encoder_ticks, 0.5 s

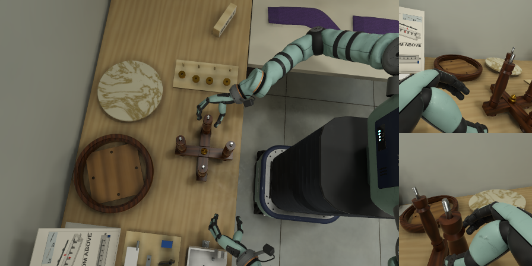R joints 34 39 -35 107 36 -54 111, 559 -91 919, 27 77 -58, 94 -34 -1, 46, tips 13 10 105, 18 68 106, 3 68 105. L joints 11 46 -4 113 90 -58 53, 472 215 932, 3 -82 -58, -100 -3 0, 52, tips 13 -7 105, 17 -72 105, 4 -72 105. Torso joints 254. Base. Camera 572 194 1841, 1 -25 -97, -99 -10 2
2436,2495,1654,3270,2460,1438,3313,46,13,10,105,18,68,106,3,68,105,2171,2566,2005,3336,3076,1391,2654,52,13,-7,105,17,-72,105,4,-72,105,254,0,0,2048

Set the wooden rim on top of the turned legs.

2447,2567,1682,3330,2542,1404,3310,46,12,10,105,18,69,106,3,68,105,2213,2558,1987,3288,3087,1387,2532,53,13,-7,105,17,-72,105,4,-72,105,254,0,0,2048
